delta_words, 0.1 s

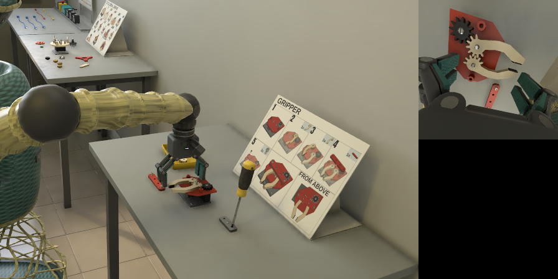R -35 710 1269, 1 100 0, -90 0 -44, 112. Base. Camera 769, 3 41 91, 100 -7 0

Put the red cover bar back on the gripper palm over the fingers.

R up 4 B500500500
